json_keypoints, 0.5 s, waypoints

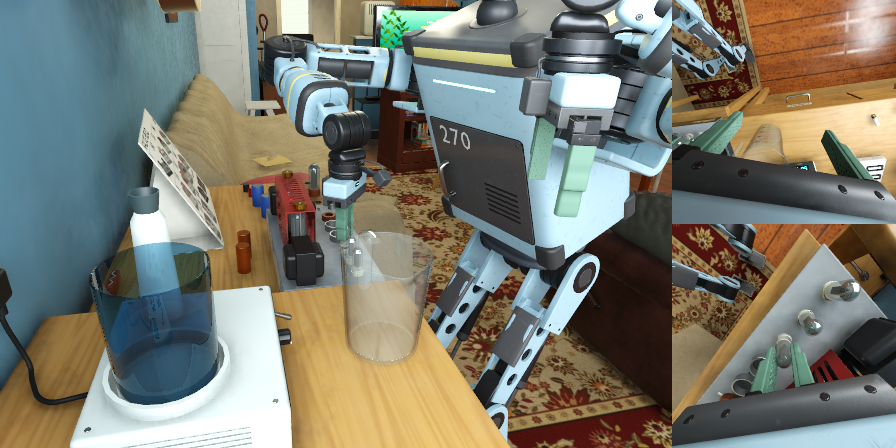R 357 -67 101, 0 0 -100, 77 64 0, 19. L 326 364 332, 0 0 -100, 57 82 0, 110. Base. Camera 757 692 496, -41 -82 -40, -90 44 1
{"right": {"points": [356.9, -66.9, 221.0, 341.7, -79.5, 101.0, 371.9, -54.5, 101.0]}, "left": {"points": [325.8, 363.9, 451.9, 363.6, 417.0, 331.9, 289.2, 310.4, 331.8]}, "base": [0.0, 0.0, 0.000]}

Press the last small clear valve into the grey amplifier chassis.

{"right": {"points": [356.4, -66.9, 212.3, 343.7, -77.7, 92.3, 369.4, -56.4, 92.4]}, "left": {"points": [326.1, 364.2, 452.0, 363.9, 417.2, 332.1, 289.4, 310.7, 332.0]}}
